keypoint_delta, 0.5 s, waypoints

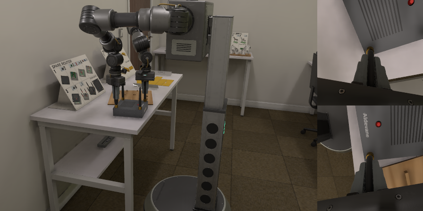R -70 481 1580, 0 100 0, -100 0 5, 11. L -228 481 1465, 0 100 0, 75 0 -66, 11. Base. Camera 596, 1 34 94, 100 -2 0

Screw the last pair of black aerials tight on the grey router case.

R500501500479500484520500516 L500501500474500501526500499 B500500500
